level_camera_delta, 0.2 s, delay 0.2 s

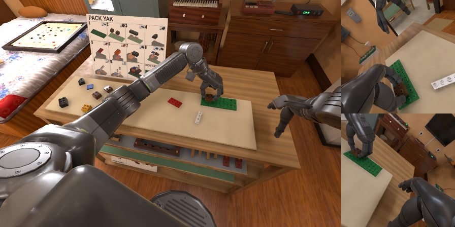R 342 423 275, 0 100 0, 24 0 97, 96, tips 15 -12 123, 21 106 124, 4 106 125, -13 107 122, -28 104 102. L 159 489 449, 0 100 0, -97 0 25, 26, tips 15 -26 124, 24 -67 125, 6 -67 125, -10 -43 55, -22 -42 51. Base. Head 28 50. Camera 533, -3 81 59, 100 4 0

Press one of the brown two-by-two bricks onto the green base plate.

R500500500t500500500 L499506499500500500485t502472491i498515496m500514495r500501500l501500500 B500500500
